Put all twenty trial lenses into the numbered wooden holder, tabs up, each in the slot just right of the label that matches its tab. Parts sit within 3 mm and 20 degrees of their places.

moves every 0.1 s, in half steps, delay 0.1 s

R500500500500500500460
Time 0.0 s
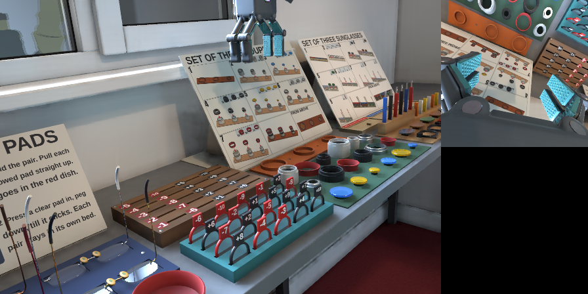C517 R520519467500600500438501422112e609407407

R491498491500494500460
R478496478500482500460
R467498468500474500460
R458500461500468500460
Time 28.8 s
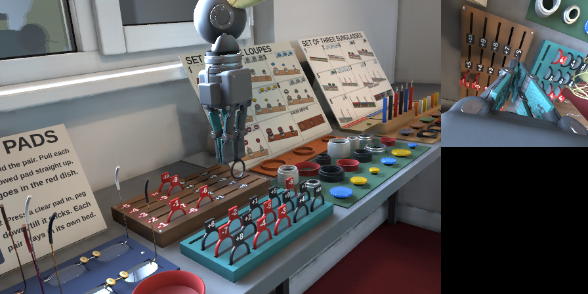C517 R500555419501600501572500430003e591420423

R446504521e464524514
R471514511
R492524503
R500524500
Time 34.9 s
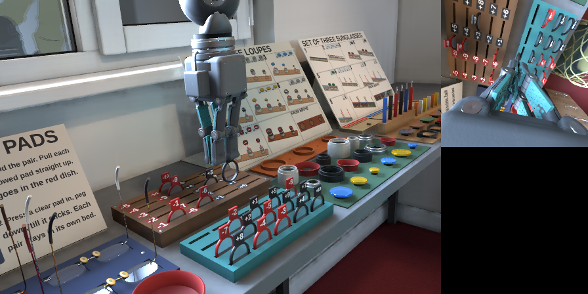C517 R500548399500600500572500430003e592415413

R533522592
R530526583
R525528571
R517526548
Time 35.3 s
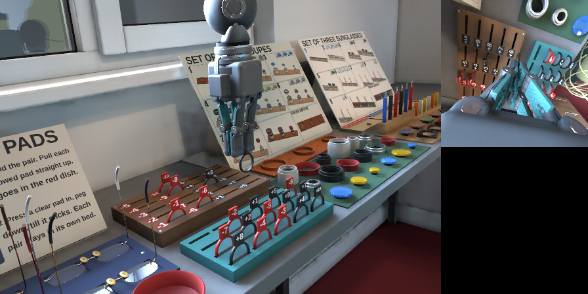C517 R508553420501600500572499430003e599419426

R508526519
R502526502
R498524498
R498516498
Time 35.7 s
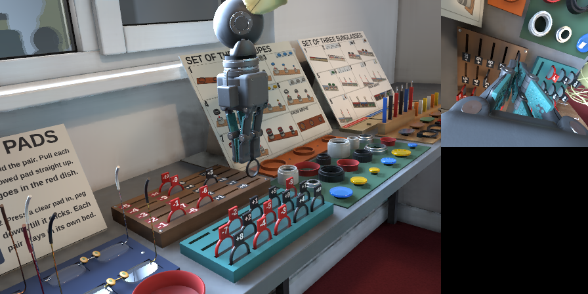C517 R509559425501600501572500430003e596420427

R500506498
hold
hold
hold
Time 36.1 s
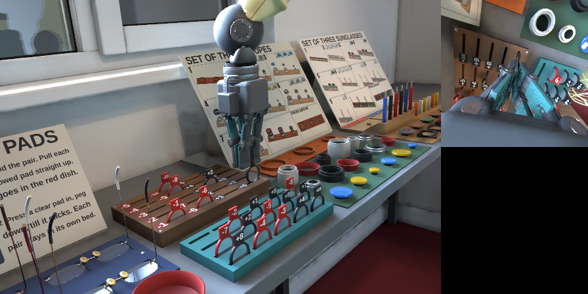C517 R509560424501600501572500430003e596420427

R500514500
R500526500
R500522500
R500510500500502500514
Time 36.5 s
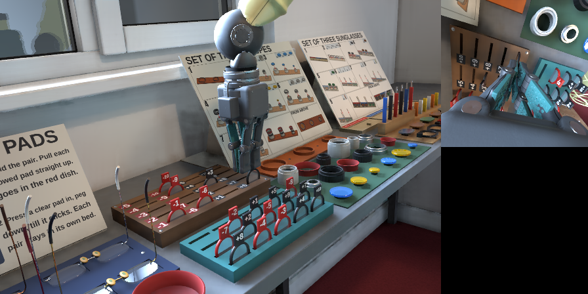C517 R509564425501600501572500431003e593422428

R500502500500502500507
hold
hold
R500494498
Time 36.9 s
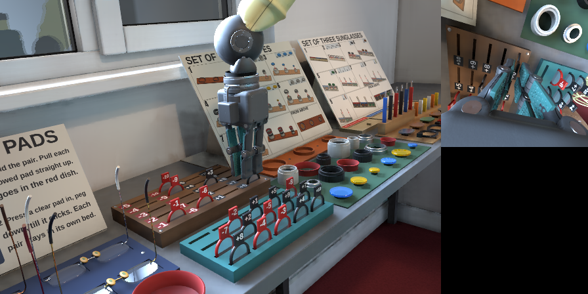C517 R509565425501600500571500430013e593422428

R500476498e520494502
R499458494e528488499
R493460469e514484481
R484474438e492482463
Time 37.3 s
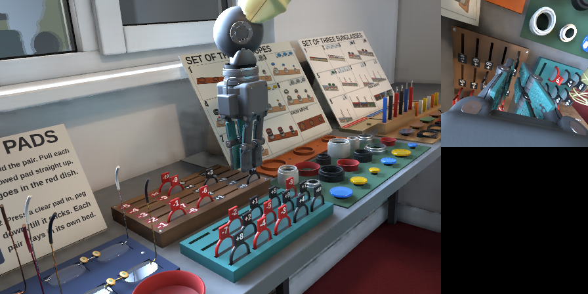C517 R509559423501600500571500430013e596419426

R478488417502498500500e476484455
R477492411e471486453
R479498411e467488450
R479502411
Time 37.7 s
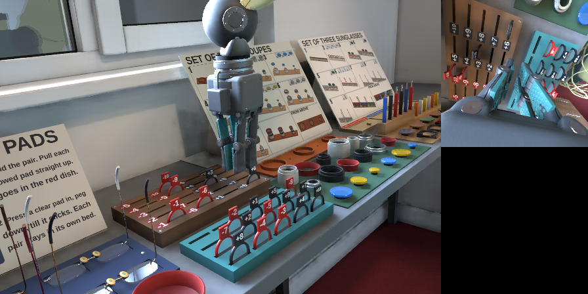C517 R505556408501600502572501430013e592417418

R477508409
R479512413
R483514428
R487518446
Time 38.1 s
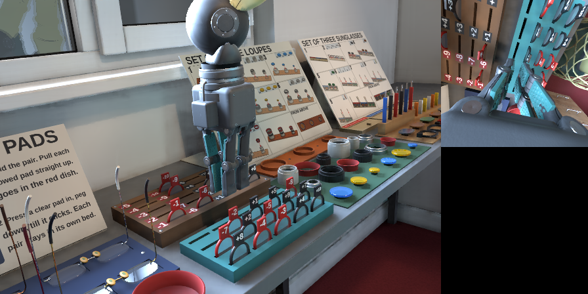C517 R501558388501600502572501430013e583415405

R493530471
R497540492
R500528500
hold
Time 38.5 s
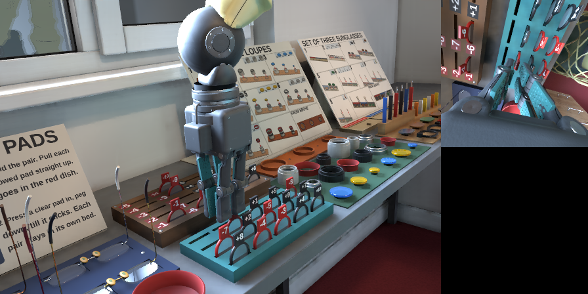C517 R499564381501600502572501430013e576417400

hold
hold
R500500500500500500487
R500500500
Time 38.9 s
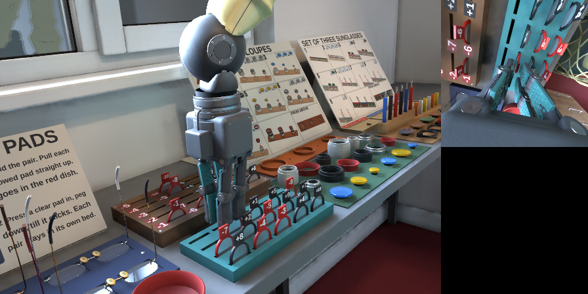C517 R499565381500600501572501430013e575418401

hold
hold
hold
R500494500
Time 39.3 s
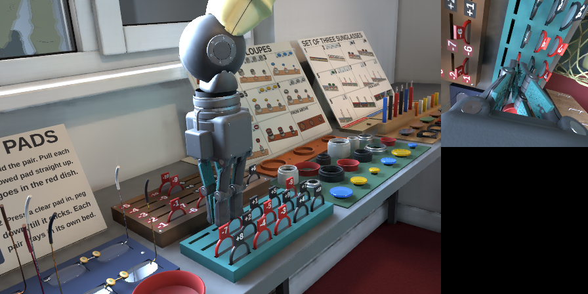C517 R499565381500600501572501430003e575418401

R500484500
R500472498
R496462502
R473456513
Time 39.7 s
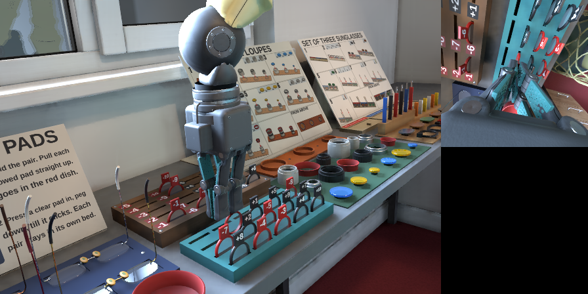C517 R499562381500600501572501430003e578416401

R447454527
R432460535
R426464539
R423472542
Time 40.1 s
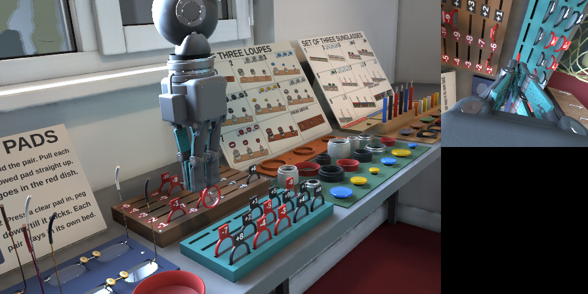C517 R489553386501600501572500430003e578417405

R423484540
R438508532
R460532522
R481546510
